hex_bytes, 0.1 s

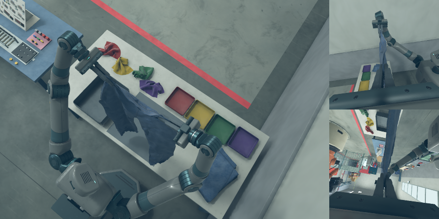R 43 1083 351, -74 37 57, -59 6 -81, 5. L -194 1082 521, 69 53 -50, -59 0 -81, 5. Base. Camera 2976, 5 94 34, 100 -5 0

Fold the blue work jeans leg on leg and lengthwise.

800800800800800800F25800800800800800800F2D800800800
